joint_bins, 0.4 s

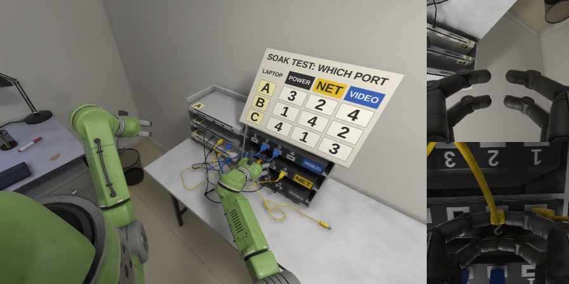R joints -42 17 33 46 -51 -70 4, 693 82 959, 94 -25 -24, 26 97 1, 9, tips 18 -12 131, 18 13 131, -18 5 130, -18 -5 130. L joints 48 -13 78 75 59 -116 -69, 498 523 1108, 71 25 -66, -34 94 0, 16, tips 19 16 131, 18 -16 131, -18 -16 131, -18 16 131. Torso joints 682. Base. Head 25 41. Camera 109 38 1537, 68 31 -66, 42 -91 0

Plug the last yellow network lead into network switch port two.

128 128 128 128 128 128 128 26 128 118 134 128 143 136 128 143 136 128 112 136 128 128 128 128 128 128 128 32 128 128 128 128 128 128 128 128 128 128 128 128 128 128 128 128 128 128
